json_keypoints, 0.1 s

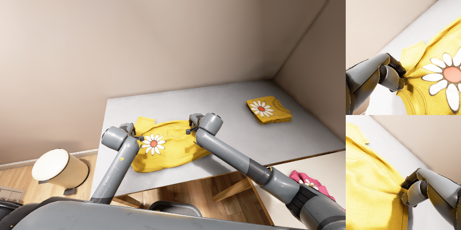R 529 -62 800, 2 1 -100, 96 29 2, 1, tips 18 41 121, 25 58 124, 6 58 124, -13 55 121. L 439 253 799, 2 0 -100, -96 -29 -2, 0, tips 18 -41 121, 24 -57 124, 6 -59 123, -13 -55 121. Base. Camera 126 8 1406, 62 7 -78, 11 -99 0
{"right": {"points": [527.2, -62.6, 920.1, 519.4, -65.0, 799.9, 539.4, -59.0, 800.3], "thumb": [17.8, 40.7, 121.3], "index": [24.5, 58.3, 123.9], "middle": [5.6, 58.0, 123.9], "ring": [-13.3, 55.1, 121.3]}, "left": {"points": [436.7, 253.1, 919.2, 429.5, 250.1, 799.1, 448.7, 255.8, 799.5], "thumb": [17.7, -41.5, 121.2], "index": [24.5, -57.4, 123.7], "middle": [5.6, -58.7, 123.2], "ring": [-13.3, -55.2, 121.4]}, "base": [0.0, 0.0, 0.000]}

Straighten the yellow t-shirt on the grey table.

{"right": {"points": [528.3, -62.5, 929.6, 521.0, -64.7, 809.4, 540.2, -58.9, 809.8], "thumb": [18.8, 48.3, 118.6], "index": [24.1, 52.1, 121.7], "middle": [5.6, 55.9, 123.1], "ring": [-13.3, 54.7, 121.3]}, "left": {"points": [437.7, 254.2, 929.3, 430.7, 251.2, 809.1, 449.9, 256.9, 809.5], "thumb": [18.7, -49.0, 118.2], "index": [23.5, -50.7, 121.5], "middle": [5.6, -56.3, 122.3], "ring": [-13.3, -54.6, 121.3]}}
